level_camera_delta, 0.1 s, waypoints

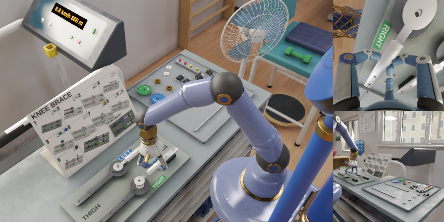R -34 1080 739, 12 99 -9, -73 15 66, 21, tips 0 -26 134, 11 10 129, -10 10 130. Base. Camera 1138, 1 72 69, 100 -1 0

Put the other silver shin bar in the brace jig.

R501502501500500500485t500510494i497494497m504493496 B500500500
